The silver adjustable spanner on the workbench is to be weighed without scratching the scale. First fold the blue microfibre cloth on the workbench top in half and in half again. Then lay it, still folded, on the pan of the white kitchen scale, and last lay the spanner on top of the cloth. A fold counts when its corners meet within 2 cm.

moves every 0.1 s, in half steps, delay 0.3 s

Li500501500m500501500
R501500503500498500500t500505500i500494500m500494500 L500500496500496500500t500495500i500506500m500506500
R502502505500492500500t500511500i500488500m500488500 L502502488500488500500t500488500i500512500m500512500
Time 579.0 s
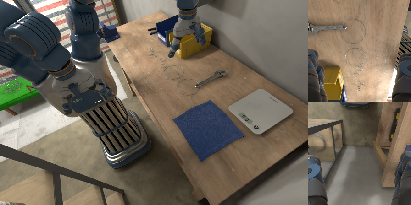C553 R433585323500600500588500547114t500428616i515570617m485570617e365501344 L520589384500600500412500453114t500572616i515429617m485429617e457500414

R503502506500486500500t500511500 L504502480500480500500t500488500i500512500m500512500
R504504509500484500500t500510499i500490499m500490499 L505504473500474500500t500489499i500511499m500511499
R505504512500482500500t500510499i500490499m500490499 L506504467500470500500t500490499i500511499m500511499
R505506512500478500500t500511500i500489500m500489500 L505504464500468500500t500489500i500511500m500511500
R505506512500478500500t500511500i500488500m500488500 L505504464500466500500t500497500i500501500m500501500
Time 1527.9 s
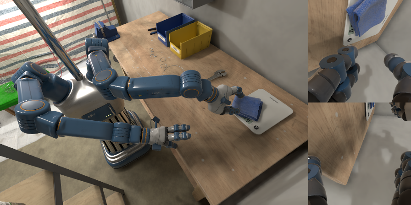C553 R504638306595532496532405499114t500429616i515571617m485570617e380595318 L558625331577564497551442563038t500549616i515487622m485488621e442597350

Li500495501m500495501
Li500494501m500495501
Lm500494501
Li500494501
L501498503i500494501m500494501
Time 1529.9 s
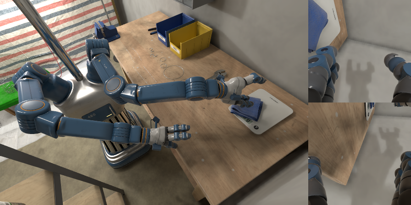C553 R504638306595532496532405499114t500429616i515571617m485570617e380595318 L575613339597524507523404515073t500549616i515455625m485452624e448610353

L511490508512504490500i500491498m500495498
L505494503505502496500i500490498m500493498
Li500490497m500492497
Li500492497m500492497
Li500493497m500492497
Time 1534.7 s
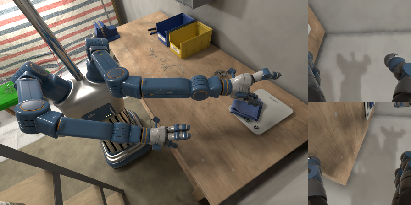C553 R504638306595532496532405499114t500429616i515571617m485570617e380595318 L580606336600504494504400501103t500549616i515423614m485423614e451596354

L498494508500494500500e497516496
L498502512501494503500e501508498
L499506511501496503500e498504499
L500508509500496504500e500502500
L498510508500496504500e503502499
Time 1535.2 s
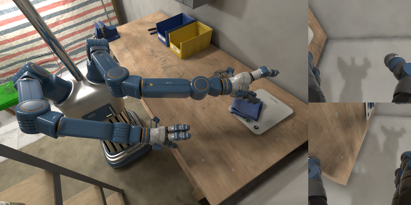C553 R504638306595532496532405499114t500429616i515571617m485570617e380595318 L580606339600505501505400500103t500549616i515423614m485423614e450599354

L499508506500496504500
L497508505500498504500e498500499
L498508504500498504500e500502500
L498506504500498504500
L498504504500500504500e498500499
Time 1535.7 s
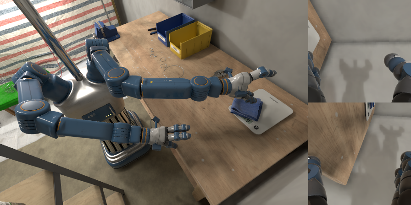C553 R504638306595532496532405499114t500429616i515571617m485570617e380595318 L580608341600509504509400501103t500549616i515423614m485423614e450599354

L499502502e498504499
L499504502501500503500
hold
hold
hold
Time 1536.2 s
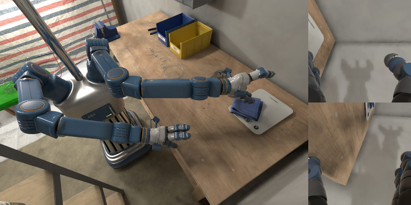C553 R504638306595532496532405499114t500429616i515571617m485570617e380595318 L580610342599512505512401500103t500549616i515423614m485423614e450599354

L505514503499494497500
L512532504500486496500
L514548503500482496500
L513552505501482494500
L511548506501484494500
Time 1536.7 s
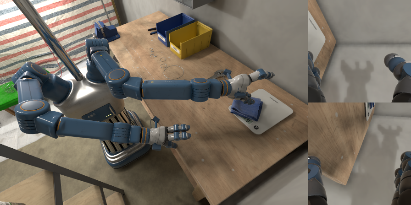C553 R504638306595532496532405499114t500429616i515571617m485570617e380595318 L581613342599511510511401501103t500549616i515423614m485423614e452605355

L509542505500488496500
L507532504499492497500
L505526503500496500500
L505520503500496500500
L504516502
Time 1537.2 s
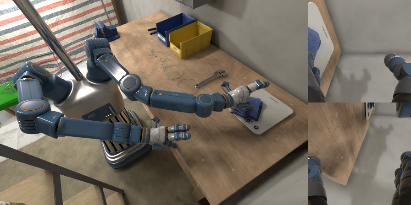C553 R504638306595532496532405499114t500429616i515571617m485570617e380595318 L584625343597507523507400502103t500549616i515423614m485423614e461618362

L504510502
hold
hold
hold
L502502501500504500500
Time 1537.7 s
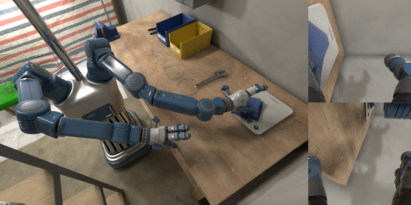C553 R504638306595532496532405499114t500429616i515571617m485570617e380595318 L585629343597507524507400502103t500549616i515423614m485423614e464619365

L504502500500512500500
L505502498500520500500
L507502499500524500500
L509500500500528500500
L512500499500532500500
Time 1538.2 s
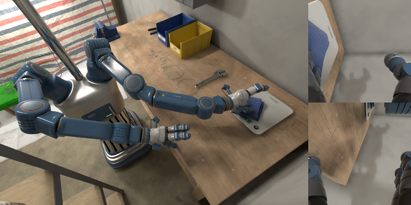C553 R504638306595532496532405499114t500429616i515571617m485570617e380595318 L586629343598507516507400501103t500549616i515423614m485424614e461620363

L512500499500532500500
L512500499500532500500
L510500498500530500500e513470505
L507500499500526500500
L505500498500520500500
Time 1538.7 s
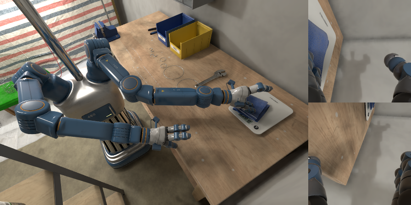C553 R504638306595532496532405499114t500429616i515571617m485570617e380595318 L589630342599507488507400499103t500549616i515424614m485424614e459617361

L504500500500514500500
L504500500500508500500
hold
hold
hold
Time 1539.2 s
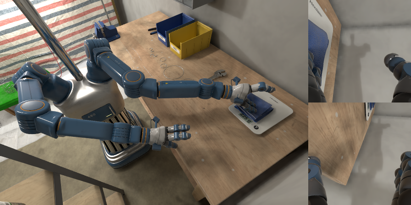C553 R504638306595532496532405499114t500429616i515571617m485570617e380595318 L590630342596508472507400498103t500549616i515424614m485424614e462612362

L502500501500508500500
L502500501498516499500
L502500501498522499500
L504500500501528498500
L504498500501532498500
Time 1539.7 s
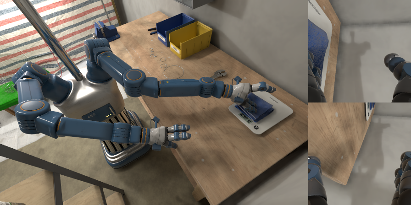C553 R504638306595532496532405499114t500429616i515571617m485570617e380595318 L590630342594507466507400498102t500549616i515423614m485424614e463612364

L504500500498534499500
L504500500500534500500
L504500500500534500500
L504500502500532500500
L504500502500528500500
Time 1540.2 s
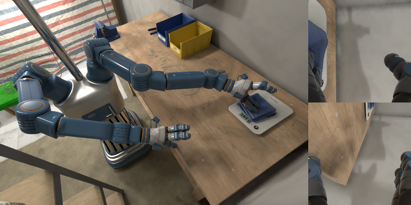C553 R504638306595532496532405499114t500429616i515571617m485570617e380595318 L591630342580507441505400496102t500549616i515423614m485424614e472612372

L502498501500522500500
L502500501500516500500
L500500500500510500500
L499500502
hold
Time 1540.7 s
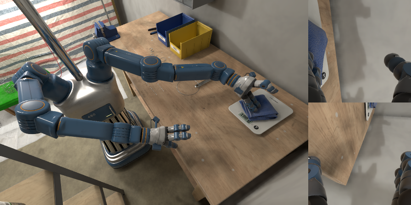C553 R504638306595532496532405499114t500429616i515571617m485570617e380595318 L592630342565507424505400495102t500549616i515423614m485424614e481613386

hold
L501492503
L501484503
L498476504500498500500
L496470503502494501500
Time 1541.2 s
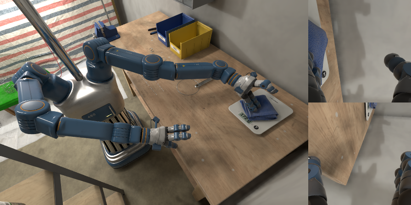C553 R504638306595532496532405499114t500429616i515571617m485570617e380595318 L592629342563507423505400495102t500549616i515424614m485424614e482613387

L492464503504492502500
L491464504503490504500
L491468504503488504500
L493472505504490502500
L495482504
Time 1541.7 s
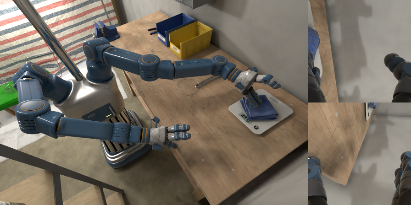C553 R504638306595532496532405499114t500429616i515571617m485570617e380595318 L591621343567509427507400493103t500549616i515423614m485424614e478607380

L499494502502498501500
L500500500
hold
L497498501497500501500
L498500499494496503500
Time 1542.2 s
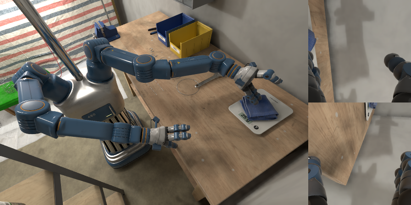C553 R504638306595532496532405499114t500429616i515571617m485570617e380595318 L590618343571512430508401491103t500549616i515423614m485424614e475604376

L497502496487492507500
L495504493482490509500
L495504493478488511500
L494506495476484515500
L493504492474484516500
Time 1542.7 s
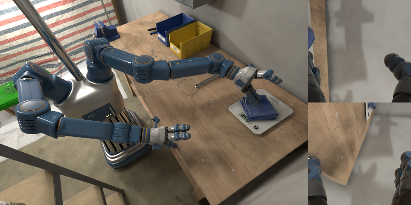C553 R504638306595532496532405499114t500429616i515571617m485570617e380595318 L589618342574509433513401501103t500549616i515423614m485424614e473604373

L494504490472484515500
L495504493472482515500
L493506492474484516500
L493504492474484516500
L494504490474484516500
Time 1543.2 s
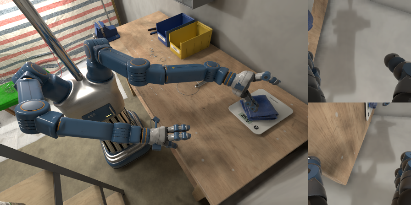C553 R504638306595532496532405499114t500429616i515571617m485570617e380595318 L588620340582504443524407528103t500549616i515423614m485424614e468601368

L493504492474482516500
L493504492475482514500
L493504492475484514500
L495504493474484516500
L495504493472484515500
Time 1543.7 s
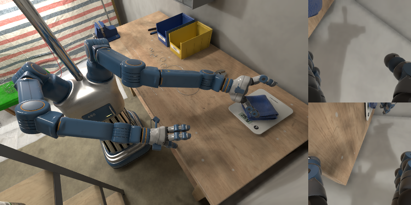C553 R504638306595532496532405499114t500429616i515571617m485570617e380595318 L586621338590504456530421554103t500549616i515423614m485424614e463598363

L494504490472484515500
L494504490474484516500
L493502492474484516500
L493504492474482516500
L495504493475482514500
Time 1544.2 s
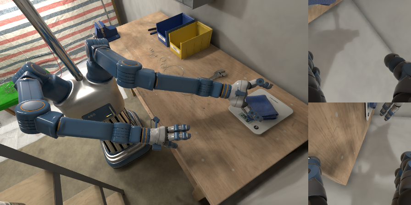C553 R504638306595532496532405499114t500429616i515571617m485570617e380595318 L585623335595507468530443576103t500549616i515423614m485424614e460596361

L494504490475484514500
L494504490472484515500
L493504492472484515500
L493504492474484516500
L495504493474484516500
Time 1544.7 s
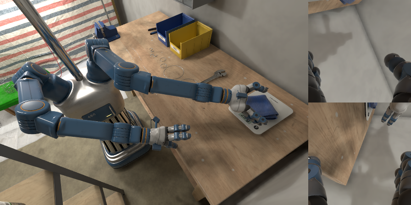C553 R504638306595532496532405499114t500429616i515571617m485570617e380595318 L583624333597514481523468592103t500549616i515423614m485424614e457598359

L495510493475482514500
L496516495477482513500
L497526496481484510500
L501534498487486507500
L502542501495488502500
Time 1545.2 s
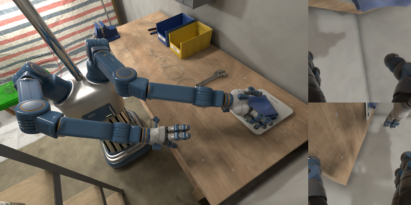C553 R504638306595532496532405499114t500429616i515571617m485570617e380595318 L582627330597524492510494599103t500549616i515423614m485424614e456606357

L502542501498490499500
L501538503500492500500
L503530504500494500500
L501516503
L499506502
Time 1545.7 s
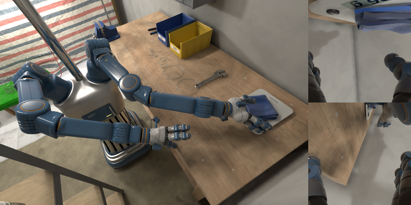C553 R504638306595532496532405499114t500429616i515571617m485570617e380595318 L582637330596527501499500600103t500549616i515423614m485424614e459618361

hold
hold
L499496502500506500500
L498496504500514500500
L497496505500518500500
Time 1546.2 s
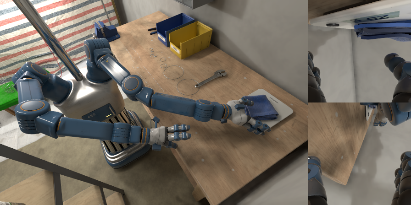C553 R504638306595532496532405499114t500429616i515571617m485570617e380595318 L582640330596527502498500600103t500549616i515423614m485424614e460619362

L497498510500520500500
L497500514502520501500
L492502507502520501500
L491502500500520500500
L492500498500522500500
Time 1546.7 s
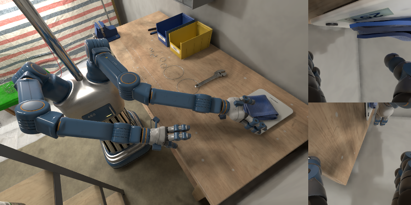C553 R504638306595532496532405499114t500429616i515571617m485570617e380595318 L582639333595527487514500599103t500549616i515423614m485423614e458606359

L493500501499524502500
L492498503499522502500
L494498503499518502500
L496500503499514502500
hold
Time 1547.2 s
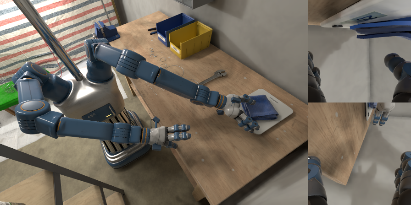C553 R504638306595532496532405499114t500429616i515571617m485570617e380595318 L580639333591526468533499594103t500549616i515423614m485423614e466587368

hold
hold
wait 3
L501500503
hold
hold
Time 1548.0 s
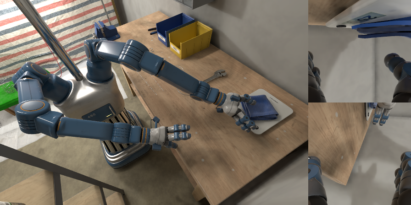C553 R504638306595532496532405499114t500429616i515571617m485570617e380595318 L580640333589527462539500592103t500549616i515423614m485423614e468584372

hold
L496476503500498500500
L497452505501496498500
L497434505504496497500
L499434506511498497500
L503450506520500492500
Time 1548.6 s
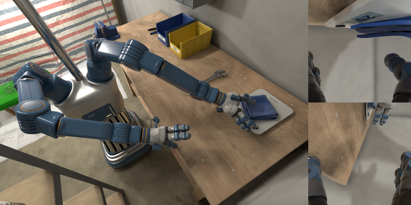C553 R504638306595532496532405499114t500429616i515571617m485570617e380595318 L579636333589527463538500592103t500549616i515423614m485423614e467581372

L506470505529502488500
L507486504533504485500
L509492505533504485500
L509494505534504486500
L509494505534504486500
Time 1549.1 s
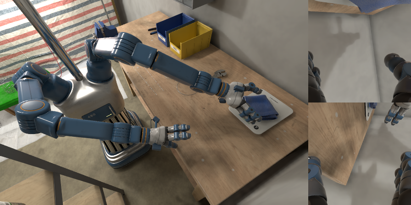C553 R504638306595532496532405499114t500429616i515571617m485570617e380595318 L580624335591526468537481591103t500549616i515423614m485423614e463577369

L506494505532504487500
L506496505532504487500
L508494506534504486500
L509494505534504486500
L509494505532504487500
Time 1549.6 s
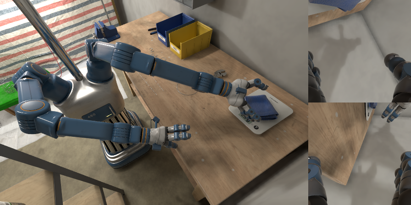C553 R504638306595532496532405499114t500429616i515571617m485570617e380595318 L583622336593524472537449578103t500549616i515423614m485423614e461582365

L508494506532504487500
L508494506534506486500
L507494504534506486500
L509494505533504485500
L508496506533504485500
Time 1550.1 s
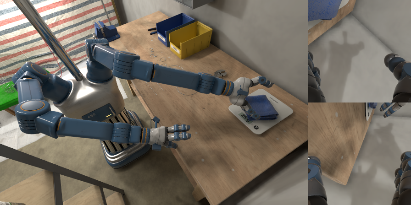C553 R504638306595532496532405499114t500429616i515571617m485570617e380595318 L585621337595521475532423556103t500549616i515423614m485423614e460589363

L508496506532504487500
L508494506532504487500
L508494506534504486500
L509496505533504485500
L509504505530504486500
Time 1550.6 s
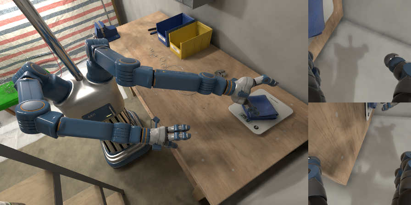C553 R504638306595532496532405499114t500429616i515571617m485570617e380595318 L587620338596517477523407527103t500549616i515423614m485423614e460596361

L509512505524504488500
L512520504516502491500
L509526500508502493500
L509528500503500495500
L505526498500500496500
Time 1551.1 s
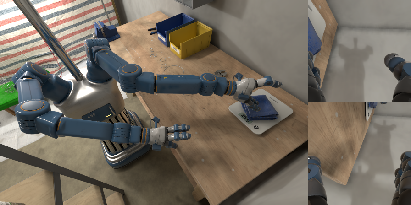C553 R504638306595532496532405499114t500429616i515571617m485570617e380595318 L590621340597511477512401500103t500549616i515423614m485423614e462606362

L504522500498500495500
L504520500
hold
L500504500
hold
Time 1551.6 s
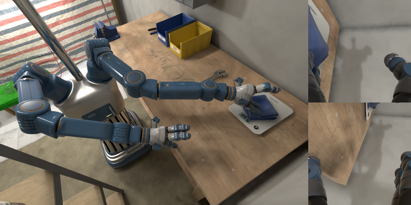C553 R504638306595532496532405499114t500429616i515571617m485570617e380595318 L592628339597507477507400498103t500549616i515423614m485423614e464617365

hold
L502502501
L502504501
L501506503
hold
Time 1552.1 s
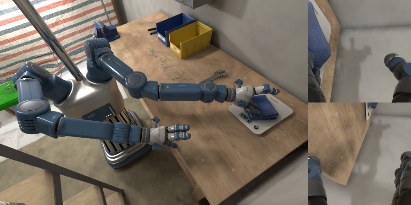C553 R504638306595532496532405499114t500429616i515571617m485570617e380595318 L592630339597507477507400498103t500549616i515424614m485424614e464618365

L502504501
hold
L502502501
L503502499
L504502500
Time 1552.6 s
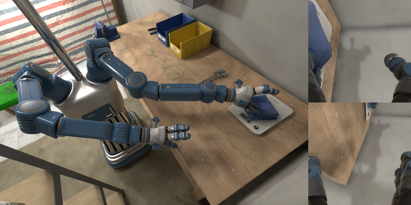C553 R504638306595532496532405499114t500429616i515571617m485570617e380595318 L592630339597507477507400498102t500549616i515424614m485425615e464618365

hold
hold
L504502502
hold
hold
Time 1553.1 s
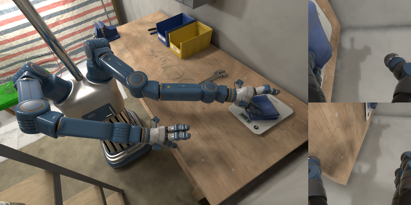C553 R504638306595532496532405499114t500429616i515571617m485570617e380595318 L593630339597507477507400498102t500549616i515425615m485425615e465618366

L502502501
L504502502
hold
L504502502
hold
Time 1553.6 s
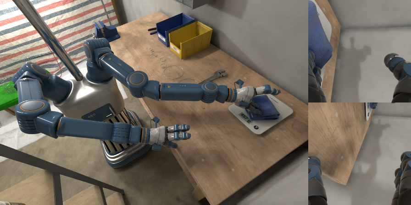C553 R504638306595532496532405499114t500429616i515571617m485570617e380595318 L593630339597507477507400498102t500549616i515425615m485425615e465618366

L504500502
hold
L504502502
hold
L503502499
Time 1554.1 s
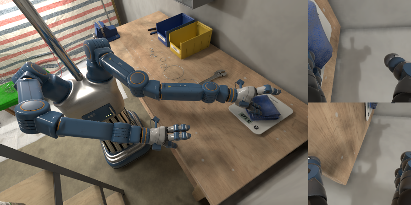C553 R504638306595532496532405499114t500429616i515571617m485570617e380595318 L594630339597507477507400498101t500549616i515425615m485425615e466618367

L503502499
hold
L504502502
hold
hold
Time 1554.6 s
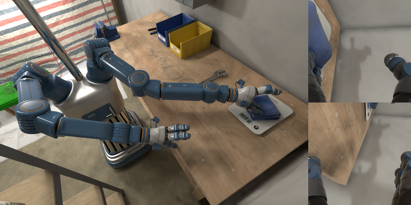C553 R504638306595532496532405499114t500429616i515571617m485570617e380595318 L594630339597507477507400498101t500549616i515425615m485425615e467618368

L502502501
hold
L504502502
hold
L504502502
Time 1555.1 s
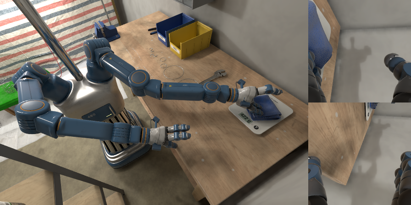C553 R504638306595532496532405499114t500429616i515571617m485570617e380595318 L595630339597507477507400498101t500549616i515425615m485425615e467618368

hold
L504502502
hold
L503502499
hold
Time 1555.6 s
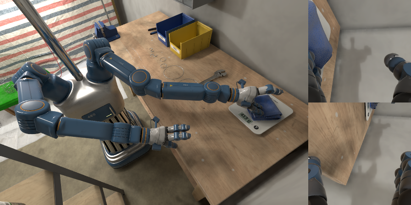C553 R504638306595532496532405499114t500429616i515571617m485570617e380595318 L595630339597507477507400498101t500549616i515425615m485425615e468618369

L502502501
L502502501
L504502502
L504502502
hold
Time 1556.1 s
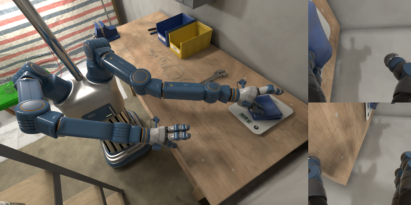C553 R504638306595532496532405499114t500429616i515571617m485570617e380595318 L596630339597507477507400498101t500549616i515425615m485425615e469619370

L502502501
hold
L504502502
hold
L504502502
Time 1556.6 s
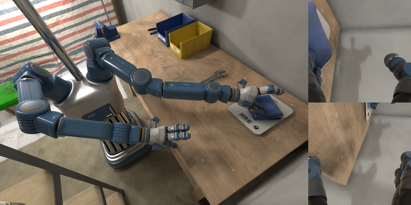C553 R504638306595532496532405499114t500429616i515571617m485570617e380595318 L596630339597507477507400498101t500549616i515425615m485425615e469619370

hold
L502502501
L503502499
hold
L502502501
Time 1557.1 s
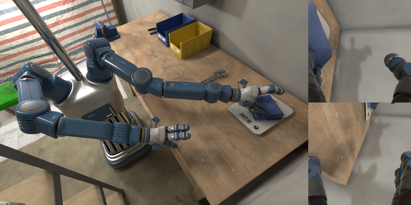C553 R504638306595532496532405499114t500429616i515571617m485570617e380595318 L597630339597507477507400498101t500549616i515425615m485425615e470619371

L502502501
L504502502
hold
hold
L502502501
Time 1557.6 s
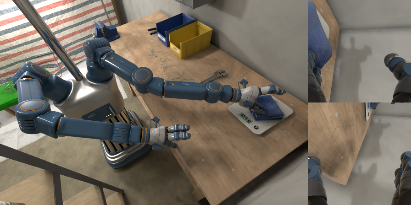C553 R504638306595532496532405499114t500429616i515571617m485570617e380595318 L597630339597507477507400498101t500549616i515425615m485425615e471619372

hold
L504502502
hold
hold
hold
